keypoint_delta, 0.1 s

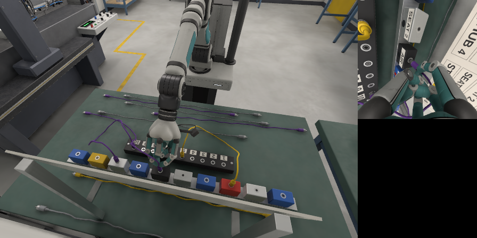R -63 510 259, -16 77 -62, -72 -52 -46, 22, tips 0 23 109, 8 0 142, -16 -18 82, -3 9 143, -23 -8 146. Base. Camera 619, 0 75 66, 100 0 0

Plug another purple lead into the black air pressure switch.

R500510501498499499504504503t500505491i487506490m503501511r509488490
